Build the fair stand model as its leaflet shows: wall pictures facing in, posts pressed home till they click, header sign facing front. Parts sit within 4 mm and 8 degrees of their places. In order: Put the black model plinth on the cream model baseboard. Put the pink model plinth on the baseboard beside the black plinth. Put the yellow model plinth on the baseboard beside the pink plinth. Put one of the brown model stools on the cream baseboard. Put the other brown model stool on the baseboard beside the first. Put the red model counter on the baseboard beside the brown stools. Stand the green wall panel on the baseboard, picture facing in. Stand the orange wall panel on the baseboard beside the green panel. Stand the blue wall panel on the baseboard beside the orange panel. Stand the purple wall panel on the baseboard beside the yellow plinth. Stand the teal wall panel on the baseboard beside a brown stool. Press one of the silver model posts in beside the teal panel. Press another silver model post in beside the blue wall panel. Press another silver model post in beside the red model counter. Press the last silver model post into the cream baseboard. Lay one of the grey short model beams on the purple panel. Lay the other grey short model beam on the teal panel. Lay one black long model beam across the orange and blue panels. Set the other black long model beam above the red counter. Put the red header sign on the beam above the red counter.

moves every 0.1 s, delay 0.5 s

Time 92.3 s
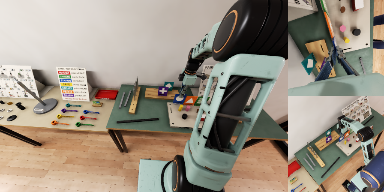C547 R567624373501600501491501400004e545514297

R501496501
R502497500
R501500500
R500503500
R500505500
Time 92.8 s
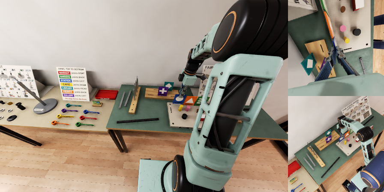C547 R567625373501600501491501400004e545515298

R500506500
hold
hold
hold
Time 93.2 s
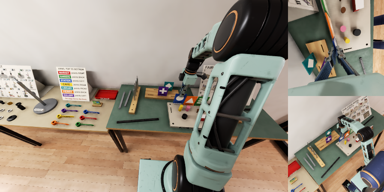C547 R568624373501600501491501400004e545514298

R500505501
R500509500
R500507500
R500502500500500500514
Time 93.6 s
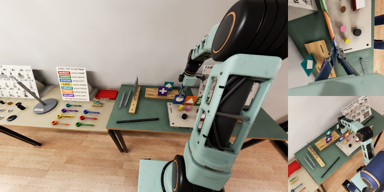C547 R568626373501600501491501400004e545515298

hold
hold
hold
hold
